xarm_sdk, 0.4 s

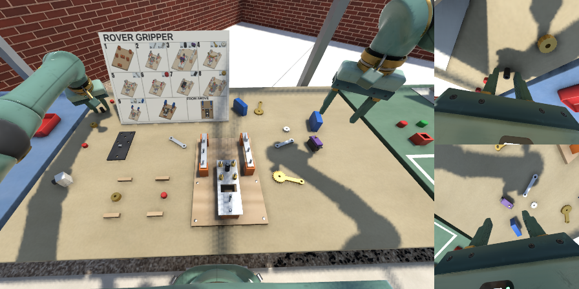R 504 -338 153, 0 0 -100, 50 87 0, 65. L 711 464 22, 29 17 -94, -51 86 0, 32. Base. Camera 183 -2 431, 62 -1 -78, -2 -100 0
right.set_servo_cartesian([504.4, -337.7, 153.4, -179.9, 0.0, 150.2])
right.set_gripper_position(500)
left.set_servo_cartesian([711.3, 464.2, 22.1, 180.0, 20.0, -149.7])
left.set_gripper_position(247)
base.move(0.0, 0.0, 0.0)

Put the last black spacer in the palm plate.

right.set_servo_cartesian([504.4, -337.6, 153.6, -179.9, 0.1, 150.2])
left.set_servo_cartesian([711.6, 464.4, 23.0, 180.0, 20.0, -149.6])
left.set_gripper_position(0)
base.move(0.0, 0.1, 0.0)
